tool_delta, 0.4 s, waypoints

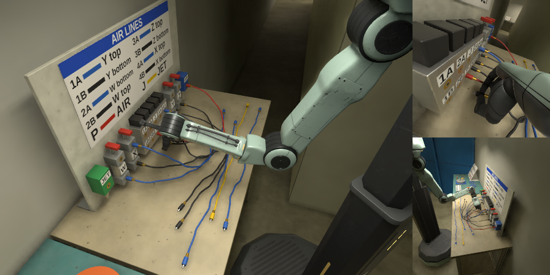R -155 717 783, -31 95 10, 32 0 95, 0, tips 22 42 129, 25 68 130, 8 54 75, -14 52 67. Base. Camera 762, 0 66 76, 100 0 0

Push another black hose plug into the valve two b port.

R528499506496505512501t501511495i502490495m500500500r500500500 B500500500
